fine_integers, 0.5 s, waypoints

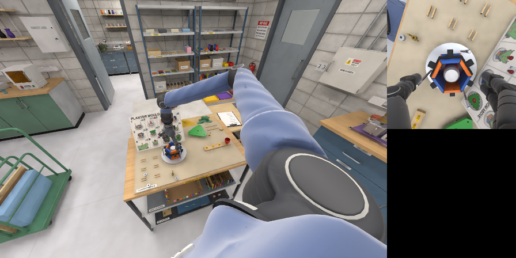R 746 -388 1012, 1 -1 -100, 100 0 1, 136, tips 0 -80 177, 15 78 178, -15 79 178. Base. Camera 121 -64 1744, 57 -50 -65, -66 -75 0
74567,-38833,101203,22155,22051,7,13606,0,-8023,17694,1517,7773,17840,-1517,7894,17837,0,0,0

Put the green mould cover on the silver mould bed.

74660,-38869,101698,22173,22066,-50,13957,0,-8317,17598,1517,8222,17744,-1517,8182,17744,3,-22,0
